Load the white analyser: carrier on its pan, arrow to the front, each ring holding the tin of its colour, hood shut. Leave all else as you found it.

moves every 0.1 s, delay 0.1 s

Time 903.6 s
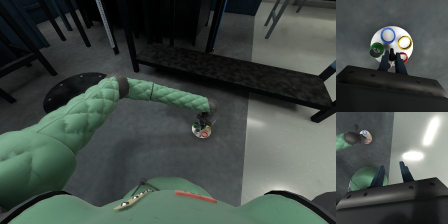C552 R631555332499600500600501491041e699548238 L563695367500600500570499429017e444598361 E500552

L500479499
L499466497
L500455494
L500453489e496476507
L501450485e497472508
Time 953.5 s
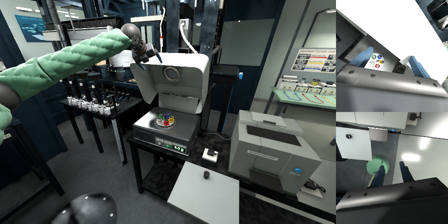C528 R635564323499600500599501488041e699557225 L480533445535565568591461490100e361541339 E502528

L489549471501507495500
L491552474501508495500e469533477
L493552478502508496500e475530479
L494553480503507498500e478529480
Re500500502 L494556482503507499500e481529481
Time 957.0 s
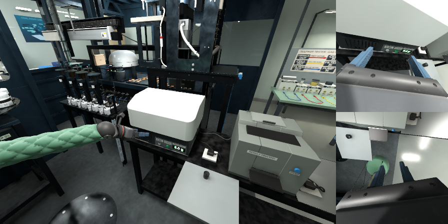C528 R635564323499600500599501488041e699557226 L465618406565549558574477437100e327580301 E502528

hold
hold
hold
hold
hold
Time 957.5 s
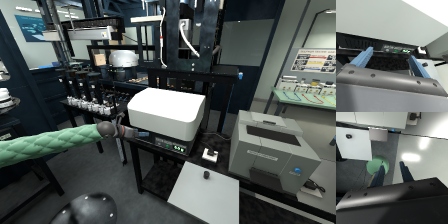C528 R635564323499600500599501488041e699557225 L465618406565549558574477437100e327580301 E502528

hold
hold
hold
hold
hold
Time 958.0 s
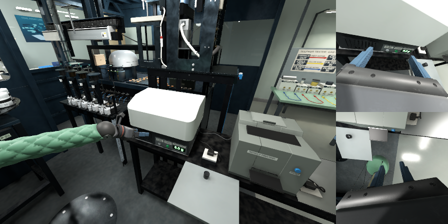C528 R635564323499600500599501488041e699557225 L465618406565549558574477437100e327580301 E502528

done
